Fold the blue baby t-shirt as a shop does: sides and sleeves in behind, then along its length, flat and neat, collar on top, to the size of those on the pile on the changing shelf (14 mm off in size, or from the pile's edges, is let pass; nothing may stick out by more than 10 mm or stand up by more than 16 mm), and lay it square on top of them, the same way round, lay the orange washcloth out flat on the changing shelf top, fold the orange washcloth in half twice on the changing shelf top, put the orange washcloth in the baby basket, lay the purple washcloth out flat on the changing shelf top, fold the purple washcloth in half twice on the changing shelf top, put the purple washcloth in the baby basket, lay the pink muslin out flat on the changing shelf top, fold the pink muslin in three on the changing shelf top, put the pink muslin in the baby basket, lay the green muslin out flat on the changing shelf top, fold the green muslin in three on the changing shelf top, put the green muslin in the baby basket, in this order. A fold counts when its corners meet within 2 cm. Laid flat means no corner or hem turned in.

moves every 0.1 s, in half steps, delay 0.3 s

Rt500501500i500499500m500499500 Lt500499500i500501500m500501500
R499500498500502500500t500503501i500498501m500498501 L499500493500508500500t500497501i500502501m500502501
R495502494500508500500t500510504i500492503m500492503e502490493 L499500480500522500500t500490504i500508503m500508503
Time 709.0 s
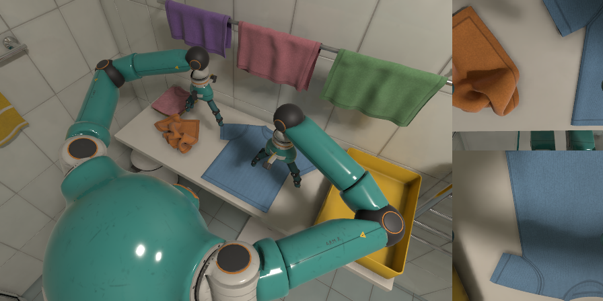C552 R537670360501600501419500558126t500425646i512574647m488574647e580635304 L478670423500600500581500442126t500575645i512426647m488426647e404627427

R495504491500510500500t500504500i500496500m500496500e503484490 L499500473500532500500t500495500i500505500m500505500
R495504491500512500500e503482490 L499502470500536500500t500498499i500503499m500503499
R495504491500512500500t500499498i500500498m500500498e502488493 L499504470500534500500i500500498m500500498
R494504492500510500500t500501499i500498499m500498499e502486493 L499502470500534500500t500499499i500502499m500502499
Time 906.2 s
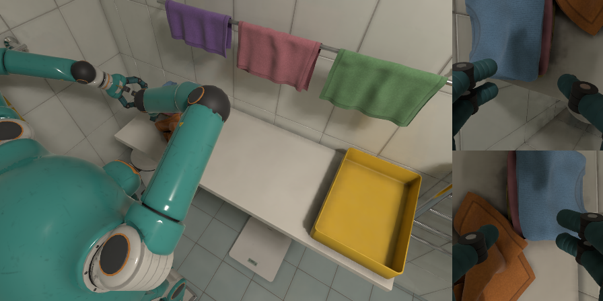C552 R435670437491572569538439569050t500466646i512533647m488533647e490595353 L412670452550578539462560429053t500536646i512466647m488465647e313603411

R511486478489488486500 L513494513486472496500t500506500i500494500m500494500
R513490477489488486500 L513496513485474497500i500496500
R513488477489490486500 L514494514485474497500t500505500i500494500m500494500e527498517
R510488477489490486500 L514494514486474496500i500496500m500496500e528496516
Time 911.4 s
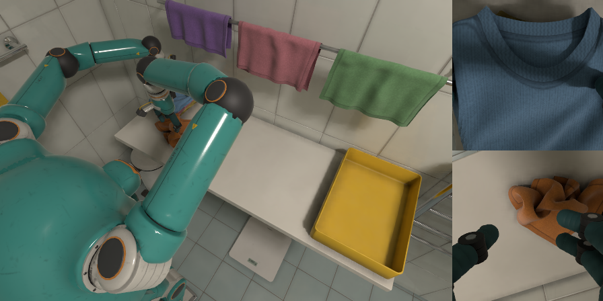C552 R452657402500599516432488573050t500466646i512533647m488533647e501581340 L440685479517598514585493447120t500569645i512432646m488432647e367619432

hold
L502500499
L503498498499500498500
L503496498
L503496498499500498500t500501500i500499500m500499500
L500492497
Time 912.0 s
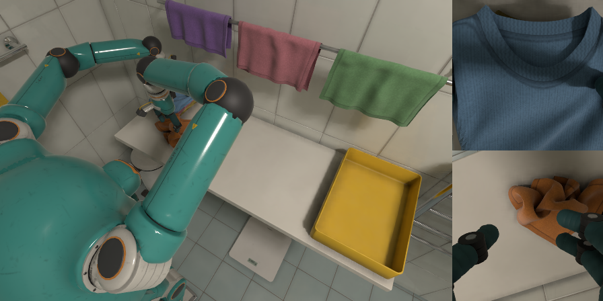C552 R452657402500599516432488573050t500466646i512533647m488533647e501581340 L440685479517597514585493447120t500569645i512432646m488432647e367619432

L497486500t500502500i500499500m500498500
L497482502501500502500i500499500
L497484502t500502500i500498500m500498500
L496484501m500499500
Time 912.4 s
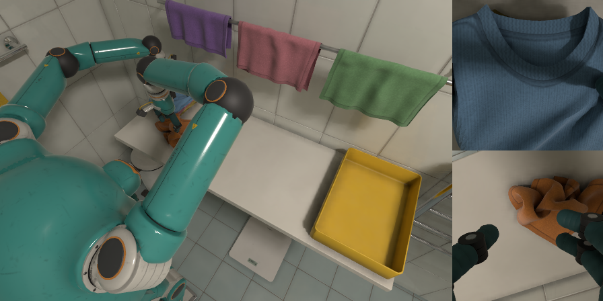C552 R452657402500599516432488573050t500466646i512533647m488533647e501581340 L441684478518597513584492447122t500570645i512431646m488431647e366618432

L494482499501500502500t500499500i500501500m500501500
L490470490506500501500t500494501i500505501m500504501
L484460480508500501500t500496500i500504500m500504500
L480454475510500500500t500497501i500502501m500503501
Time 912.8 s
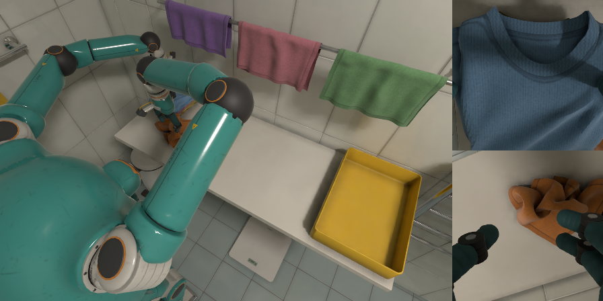C552 R452657402500599516432488573050t500466646i512533647m488533647e501581340 L440680479517597514585493447126t500572645i512429646m488429646e365616432

L480456475511500501500t500493502i500506502m500506502
L480454475511500501500t500497500i500504500m500504500
L481458477508500501500t500499499m500502499
L489472486506500501500i500498499m500498499
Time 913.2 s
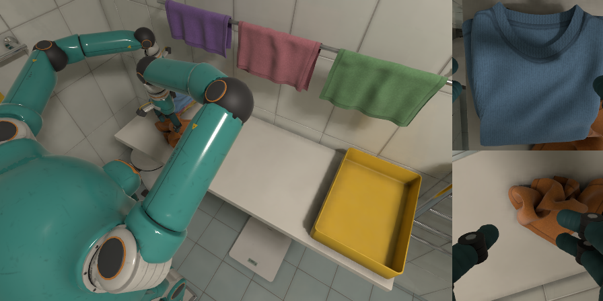C552 R452657402500599516432488573050t500466646i512533647m488533647e501581340 L436672475517596521585496447117t500567646i512433647m488433647e357610431

Lt500496500i500503500m500502500
Lt500500499i500500499m500501500
Lt500495501i500504501m500505501
L500502503499500498500t500499500i500501500m500502500
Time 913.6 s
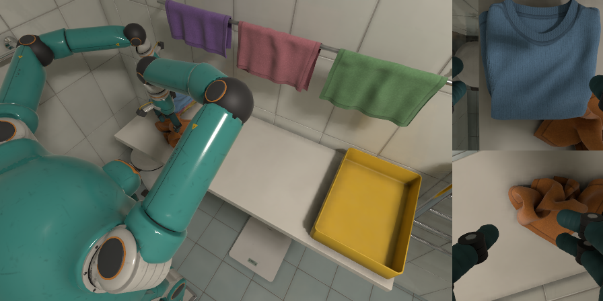C552 R452657402500599516432488573050t500466646i512533647m488533647e501581340 L433664471516595527585500447111t500564646i512436647m488436647e353606430

L488506517494500492500t500497500i500502500
L475510536489500486500t500500499m500500499
L469516545486500483500t500499500
L474518544486500483500t500494501i500505501m500505501
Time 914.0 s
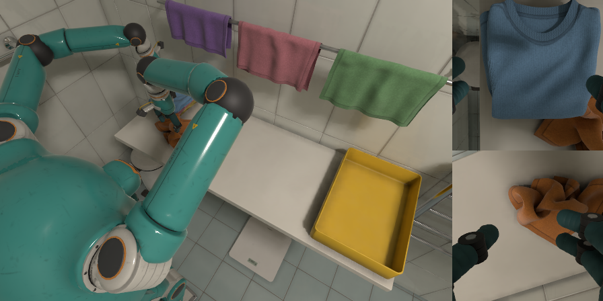C552 R452657402500599516432488573050t500466646i512533647m488533647e501581340 L433665472517595526584499447104t500561646i512439647m488440647e352607430

L481522541486500483500t500497500i500504500m500504500
L484526538486500483500t500498499
L487532536486500483500t500499499i500502499m500503499
L492534535488500482500t500495499i500503499m500503499
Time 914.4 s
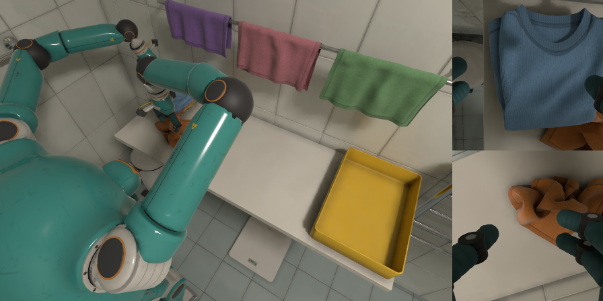C552 R452657402500599516432488573050t500466646i512533647m488533647e501581340 L428668481529594516583483448098t500557646i512442647m488442647e348612430

L495540532488500482500t500498500i500504500m500504500
L500542528486502483500t500498500i500505500m500505500
L501530517t500498500i500505500m500505500
L499510506498500497500t500497500m500504500
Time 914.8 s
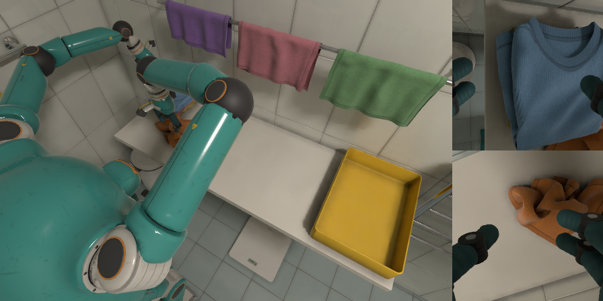C552 R452657402500599516432488573050t500466646i512533647m488533647e501581340 L426675488541591506580467450090t500554645i512447647m488446646e350619431

Lt500497500
Lt500499500i500502500m500502500
L503504500498500501500t500499500i500501500m500501500
L517520502492504506500t500496500i500504500m500504500
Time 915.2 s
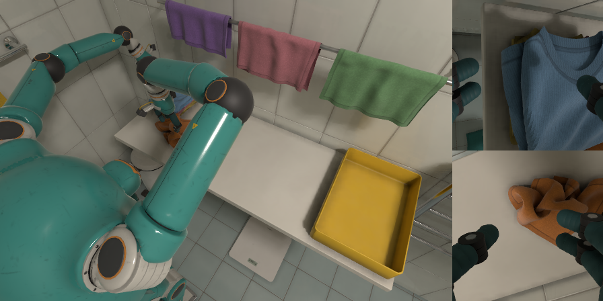C552 R452657402500599516432488573050t500466646i512533647m488533647e501581340 L426679491547588501577459451083t500551645i512451647m488451647e352623431

L531534501483508511500t500498500i500499500m500500501
L533528494485508510500i500499500m500499500
L525512490
L514500492
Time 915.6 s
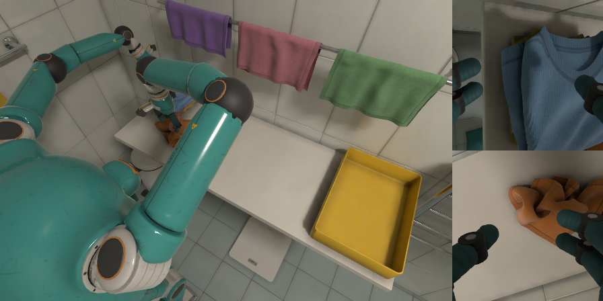C552 R451657402500599516432488573050t500466646i512533647m488533647e501581340 L427681491546589498578459452080t500550645i512453647m488453647e356624432

L508500491
L509500493
L511502494
L512500496
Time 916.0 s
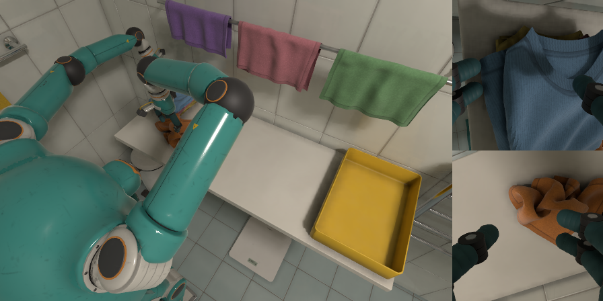C552 R452657402500599516432488573050t500466646i512533647m488533647e501581340 L433685489542590490577459451080t500549645i512452647m488452647e368626432

L511498494
L508498494
L506500495
L508500497
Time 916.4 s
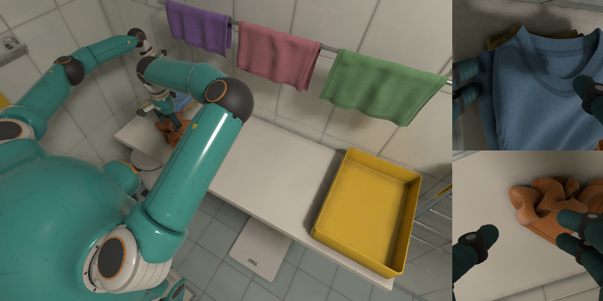C552 R452657402500599516432488573050t500466646i512533647m488533647e501581340 L435685488541591491578460452080t500549645i512452647m488452647e368626432

L508500497m500501500
hold
hold
hold
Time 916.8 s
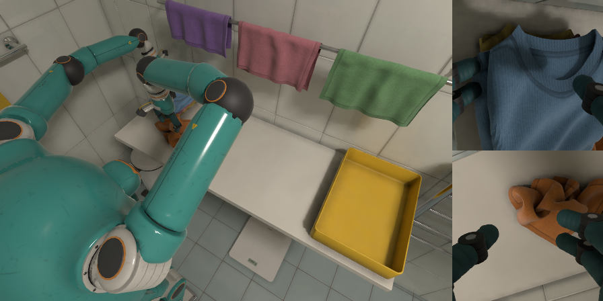C552 R452657402500599516432488573050t500466646i512533647m488533647e501581340 L437685487541591491578460452080t500549645i512452647m488451647e368626432

L489498506
L479498512
L474498516
L476496514
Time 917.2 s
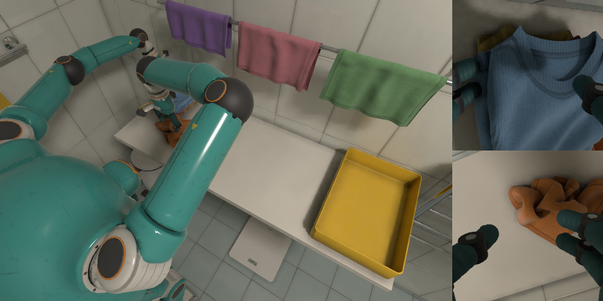C552 R452657402500599516432488573050t500466646i512533647m488533647e501581340 L437684487541591491578460451080t500549645i512452647m488451646e368626432

L477486516503498498500
L477472516505498496500
L475454517508496497500
L477442516508496497500
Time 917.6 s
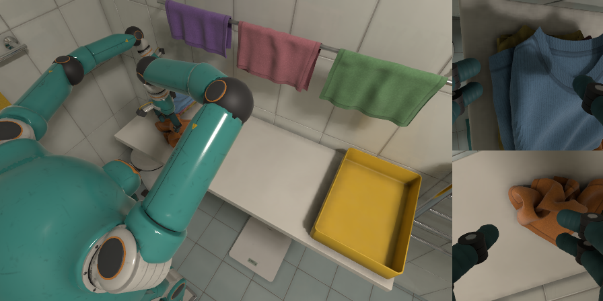C552 R452657402500599516432488573050t500466646i512533647m488533647e501581340 L431683490542590492577459452080t500549645i512452647m488452647e366626432

L487460510
L497486502
hold
hold
